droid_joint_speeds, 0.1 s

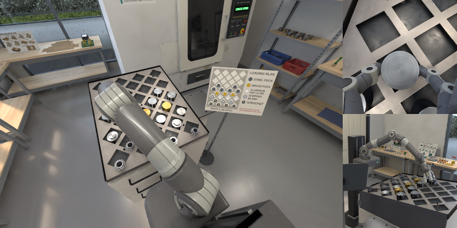R joints -28 53 -25 74 34 23 60, 885 176 120, 62 9 -78, 17 -99 2, 68, tips 0 -46 176, 30 123 158, 0 45 178, -30 126 155. Torso joints 827. Base. Head -27 48. Camera 13 121 797, 60 -31 -74, -45 -89 0

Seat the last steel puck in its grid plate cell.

[0.09, 0.12, 0.13, -0.02, 0.08, -0.15, -0.05, 0.65, 0.000, 0.000, 0.000, 0.000, 0.000, 0.000, 0.000, 0.000, 0.000, 0.000, 0.000, 0.000, -0.001, 0.000, 0.000, 0.00, 0.00, 0.00]
